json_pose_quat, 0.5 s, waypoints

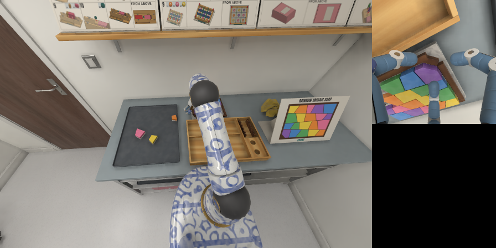R 625 49 73, 4 0 -100, 84 54 3, 53, tips 0 -35 136, 30 17 136, -30 17 136. Base. Camera 15 146 744, 61 -4 -79, -6 -100 0
{"arm": {"position": [0.625, 0.049, 0.073], "rotation": [0.017, 0.479, 0.877, 0.008], "gripper": 0.053, "thumb": [0.000, -0.035, 0.136], "index": [0.030, 0.017, 0.136], "middle": [-0.030, 0.017, 0.136]}, "base": [0.000, 0.000, 0.000]}

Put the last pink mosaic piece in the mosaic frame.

{"arm": {"position": [0.569, 0.231, 0.074], "rotation": [0.008, 0.464, 0.886, 0.002], "gripper": 0.054, "middle": [-0.030, 0.018, 0.136]}}
